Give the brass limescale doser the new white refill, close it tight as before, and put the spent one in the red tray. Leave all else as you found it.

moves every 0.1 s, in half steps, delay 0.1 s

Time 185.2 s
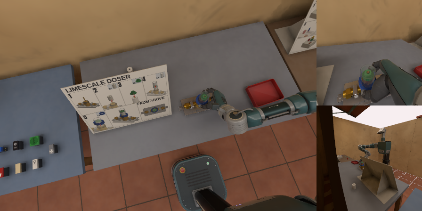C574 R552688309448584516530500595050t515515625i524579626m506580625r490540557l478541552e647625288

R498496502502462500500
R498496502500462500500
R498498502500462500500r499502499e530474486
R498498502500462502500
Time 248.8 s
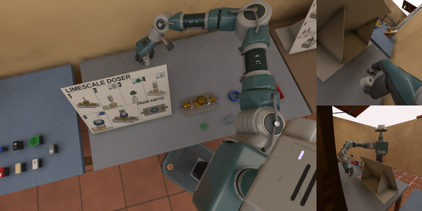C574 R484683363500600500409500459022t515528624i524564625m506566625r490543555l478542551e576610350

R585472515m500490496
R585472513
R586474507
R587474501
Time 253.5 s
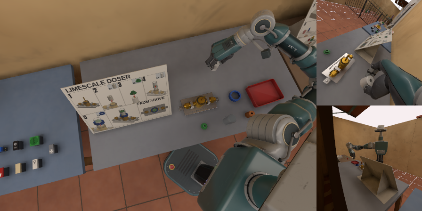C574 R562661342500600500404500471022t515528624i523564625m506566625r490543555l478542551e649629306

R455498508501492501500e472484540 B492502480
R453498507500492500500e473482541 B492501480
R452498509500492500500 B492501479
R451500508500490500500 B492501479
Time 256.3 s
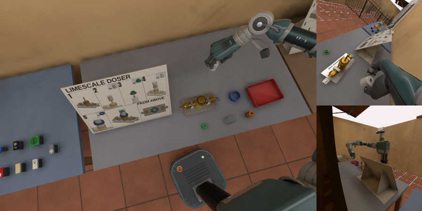C574 R561661342500600500404500471022t515528624i523564625m506566625r490543555l478542551e646603301

R454500506502492501500 B492502480
R456496507500492500500 B492501481
R457496506500492500500 B493501481
R461498506500494500500 B493501482
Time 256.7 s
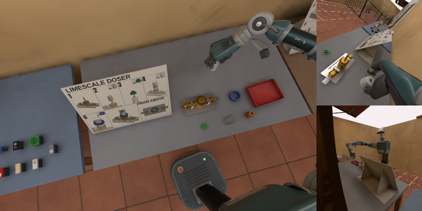C574 R561661342500600500404500471022t515528624i523564625m506566625r490543555l478542551e643603298

R462500504502494501500 B494502483
R464498505502494500500 B494501484
R464498504500494500500 B495501486
R469498503500494500500 B495501487
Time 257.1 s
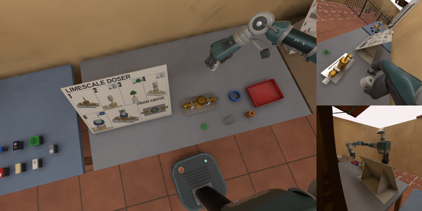C574 R561661342500600500404500471022t515528624i523564625m506566625r490543555l478542551e640603295

R473500502 B495501488
R475498503500496500500 B495501488
R477498502500496500500 B496501490
R479498502502496500500 B497501491
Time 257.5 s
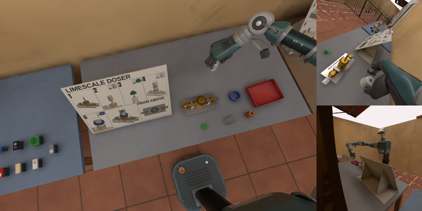C574 R561661342500600500404500471022t515528624i523564625m506566625r490543555l478542551e639604293

R480500500i499491498m500490496 B497500493
R484498501500498498500 B497500494
R488498500 B498500495
R492498499500498500500 B499501496
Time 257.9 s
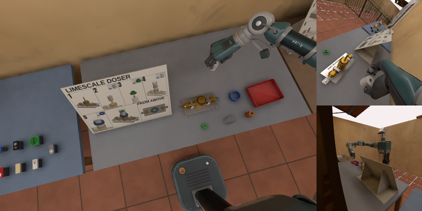C574 R561661342500600500404500471022t515528624i524564625m506566625r490543555l478542551e637604292

R494500499 B499501497
R494498497
hold
hold
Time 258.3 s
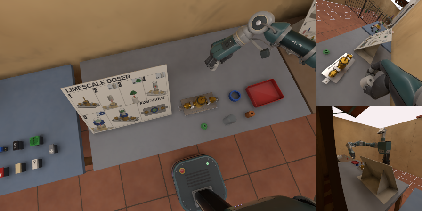C574 R561661342500600500404500471022t515528624i524564625m506566625r490543555l478542551e637604291

hold
R495498483
R491500466500502500500
R486502447
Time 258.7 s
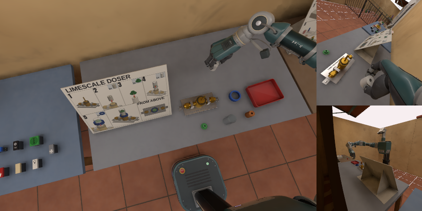C574 R561661340500600500404500472022t515528624i524564625m506566625r490543555l478542551e638604291

R484502435500504500500
R481502428500504500500
R483504428500504500500
R483504428500504500500
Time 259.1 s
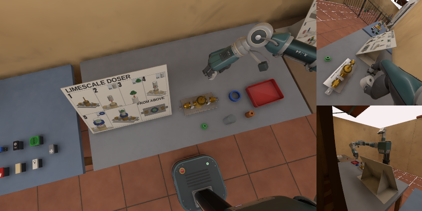C574 R557662327500600500403500474022t515528624i524564625m506566625r490543555l478542551e645601288

R483504428500504500500
R484506437
R486506449500502502500
R487508466
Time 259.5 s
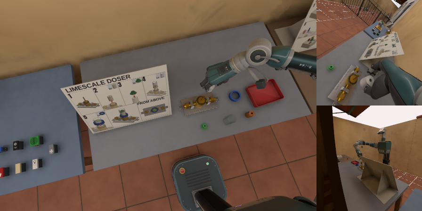C574 R554663315500600500403500476022t515528624i524564625m506566625r490543555l478542551e648599286

R490506476
R494502487
Rt503519494
hold
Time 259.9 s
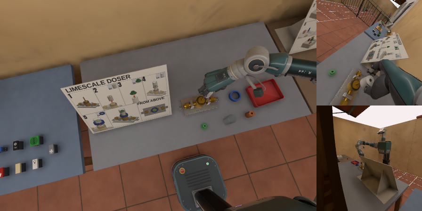C574 R553664310499600500403499477022t515528624i524564625m506566625r490543555l478542551e648599286

hold
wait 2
R499498496
hold
hold
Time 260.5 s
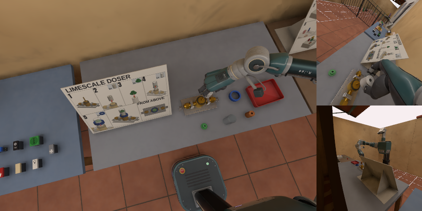C574 R553664310499600500403499477022t516528624i524564625m506566625r490543555l478542551e648599286

R499500496
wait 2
R494502497
R491508495500500502500
R491510495
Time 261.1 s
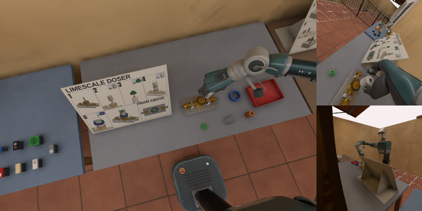C574 R552665310499600500403499477022t516528624i524564625m506566625r490543555l478542551e648599286

R495510495
R496508497502500500500
R498508498
R498506498
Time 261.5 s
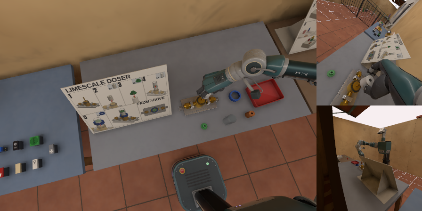C574 R551667309498600500403498477022t516528624i524564625m506566625r490543555l478542551e648600287

R498506498
R498508498
R498510498
R498508498
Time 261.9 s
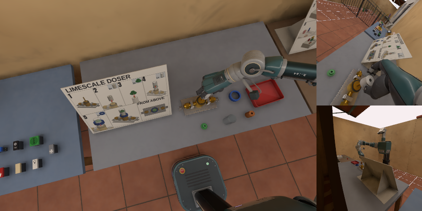C574 R551669309498600500403498477022t516528624i524564625m506566625r490543555l478542551e648601287

R498508498
hold
hold
hold
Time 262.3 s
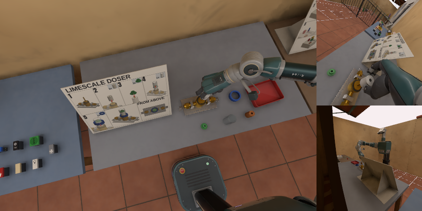C574 R551670310498600500403498477022t516528624i524564625m506566625r490543555l478542551e647602287

R499504496
R499510496
R501518496t501519494i498490497
R501520496
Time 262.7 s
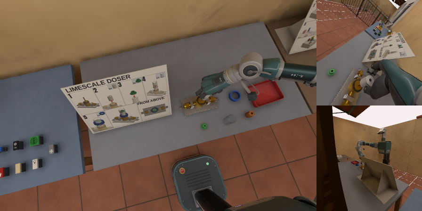C574 R551672309498600500403498477022t516528624i524564625m506566625r490543555l478542551e647602287

R498520498
R498520498
R498520498
R498520498
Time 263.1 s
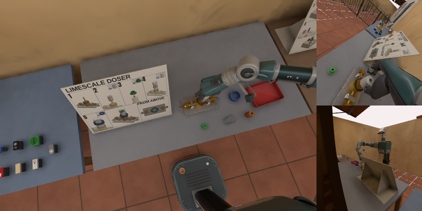C574 R551677309498600500403498477022t515528624i524564625m506566625r490543555l478542551e647605288

R498518498
R499516496
R499514496
R499512496
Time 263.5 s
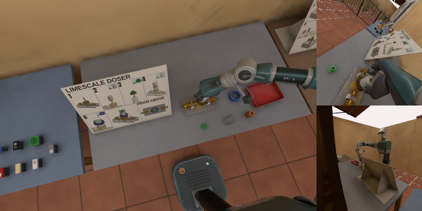C574 R551680309498600500403498477022t515528624i524564625m506566625r490543555l478542551e646606288

R498510498
R498506498
R498506498
R498506498
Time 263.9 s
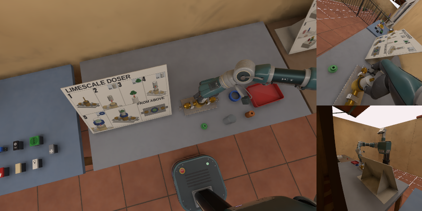C574 R551682309498600500403498477022t515528624i524564625m506566625r490543555l478542551e646608288

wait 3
R498502498t501515496i499493498m500493498
Rt500505499i500498499m500498499
Rt500499500i500501500m500501500
Rt500499500i500501500m500501500
Rt500499500i500502500m500502500
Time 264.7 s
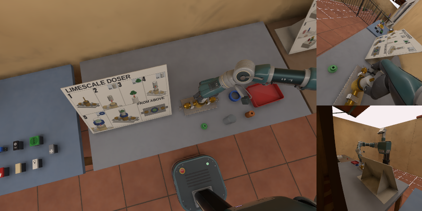C574 R551682309498600500403498477025t515526624i524565625m506567625r490543555l478542551e646608289

Rt500498500i500502500m500502500
Rt500495500i500507500m500505500r500499501l500499501
Rt500493500i500508500m500506500r500499502
Rt500495500m500505500r500498506l501498505
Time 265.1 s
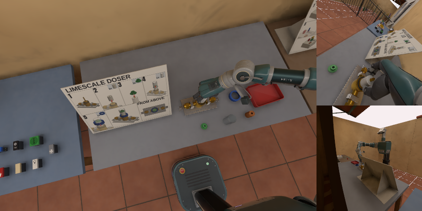C574 R551683309498600500403498477030t515524624i524568625m506570625r490543556l478542551e646608289

Rr500499504l501499503
Rr500499507l501499506
R498488498
R499476496r500499504l500499504
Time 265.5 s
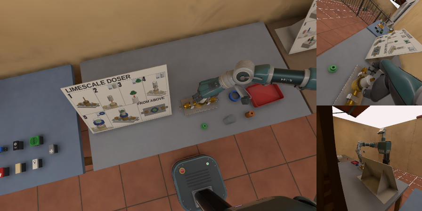C574 R551683309498600500403498477041t515519624i524574625m506575625r490541563l479540557e646607289

R500460498500498498500
R500450498
R498448500498498498500
R498456498
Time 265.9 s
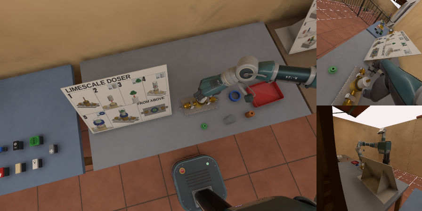C574 R551674309499600500403499476041t515519624i524574625m506575625r490540566l478539560e647603288

R498474498
hold
hold
hold
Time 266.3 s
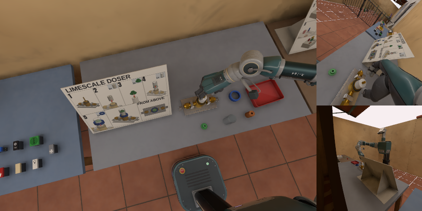C574 R552670310500600500403500475041t515519624i524574625m506575625r490540566l478539560e647602287

R501498480t500501500
R504498460
R509502441t501505500i499498500m500498500l501500499e522482487
R513512427t500501500i500498500l501500500
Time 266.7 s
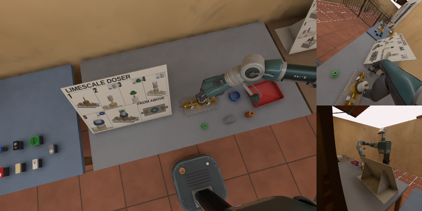C574 R553670303500600500403500475039t515521624i524574625m506574625r490540566l479539559e649599286

R512530425t500503500i500498500
R509550429t500499500i500501500
R507558432i500499500
R506560436t500499500i500501500
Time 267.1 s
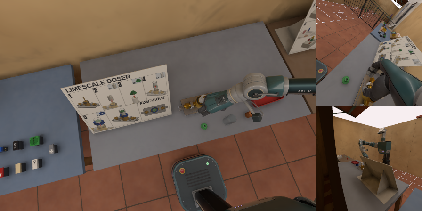C574 R555677290500600500403500475036t515522624i524573625m506573625r490540566l479539559e652599284

R506560448t500505500i500498500m500498500r500500499l500500499
R506562464t500501500r500500501l500501500
R502564476t500503500i500498500r500501500
R499562484t500499500r500500501l500500501
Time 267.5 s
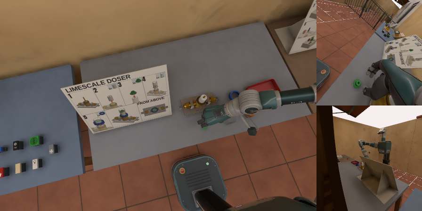C574 R556690281500600500403500475032t515524624i524571625m506571625r490540566l479539559e650601286

R498550490t500499500
R497536493
R499526496
R498522498
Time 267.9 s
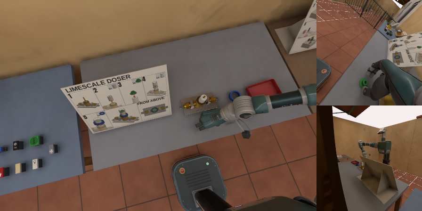C574 R556700279500600499403500475033t515523624i524571625m506571625r490540566l479539560e646605288

R500516498
R500512498
hold
hold
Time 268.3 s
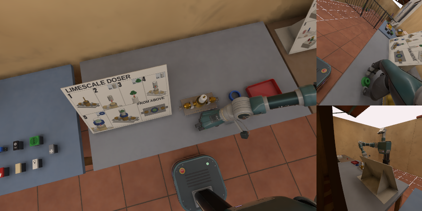C574 R556703279500600500403500475033t515523624i524571625m506571625r490540566l479539560e645608289

hold
R498500500t500501500m500499500
R498502502t500506499i500498500m500497499r500500498l500500499
Rt500505500i500496500m500495500r500500499
Ri500496500
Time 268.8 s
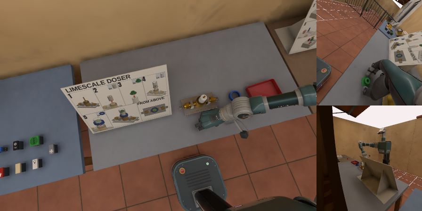C574 R556704280500600499403500475030t515524624i524570625m506569625r490540566l479539560e645608289

Rt500503500i500495500m500496500r500500501
Rt500503500i500495500m500495500l500500501
Rt500504500i500495500m500495500
Ri500495500m500496500
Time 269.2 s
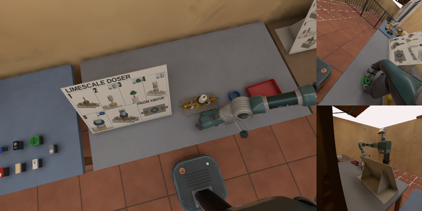C574 R556704280500600500403500475018t515530624i524563625m506563625r490540566l478539560e645608289

Rt500503500i500495500m500495500
Rt500499500i500501500m500495500
Ri500501500m500495500
Rt500502500i500498500m500500499
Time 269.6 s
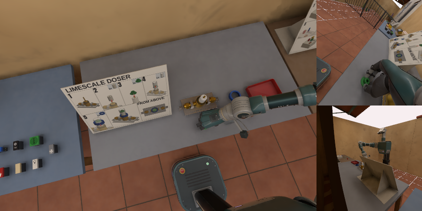C574 R556703280500600500403499475014t515530625i524561626m506558625r490540566l478539560e645608289

Rt500507499i499495499m500499499r500500499l501500499
R499498496t500508498i499494499m500499499r500500497l501500497
R499494496t501507498i499495498
R499486496t501507498i499493498m500497499r500500497l501500497
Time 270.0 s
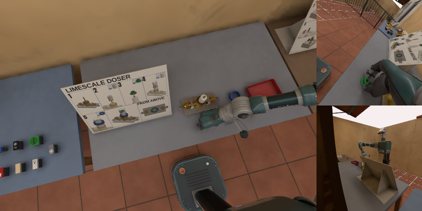C574 R556703280500600500403500475012t515532624i524561626m506556625r490540565l479539559e645608289

R499476496t502508498r500500497l501500497
R499472496t502510498i499493498m499496499r500500497
R499480496r500500497l500500498
R498492498r500500497l500500498
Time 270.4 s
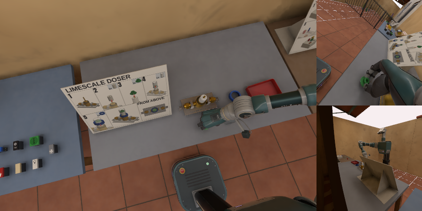C574 R556699280500600500403500475010t515532624i524560626m506555624r490540561l480539555e647606288

Rt502510497l500501498
hold
R498498498i498492497m500499499r500501498l500501499
R498486500
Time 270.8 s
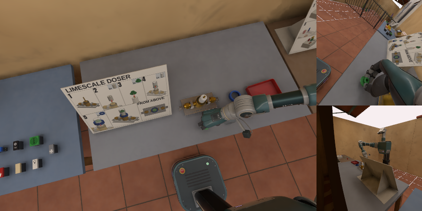C574 R556698280500600500403500475009t515533624i524560626m506554624r491540558l479540553e647605288

R497470504
R497452508r499502499l500501499
R496438510
R498432512
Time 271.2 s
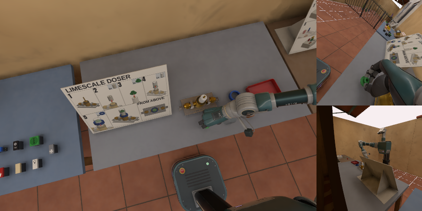C574 R556693281500600500403500475009t515533624i524561626m506554624r490541557l479541552e649603287

R498434514
R494444527
R491452543
R490456549
